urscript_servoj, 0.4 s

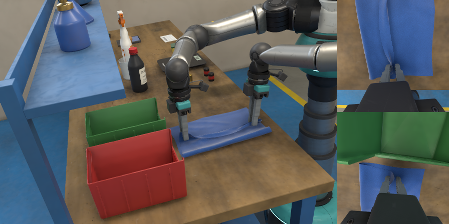R joints 74 59 -75 81 82 -90 64, 452 -343 21, 0 0 -100, -68 -73 0, 16. L joints 88 -9 -99 96 -101 81 -116, 289 -170 16, 14 -5 -99, -68 -73 -6, 13. Torso joints 253. Camera 1175 119 622, -70 -50 -51, -52 85 -12
servoj([1.2902, 1.0222, -1.3046, 1.4090, 1.4238, -1.5701, 1.1132]) # right
rq_move(203) # right
servoj([1.5369, -0.1577, -1.7205, 1.6840, -1.7709, 1.4201, -2.0196]) # left
rq_move(214) # left
set_torso([0.253])

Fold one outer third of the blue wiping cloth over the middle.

rq_move(219) # right
servoj([1.5365, -0.1643, -1.7203, 1.6799, -1.7707, 1.4210, -2.0171]) # left
rq_move(217) # left
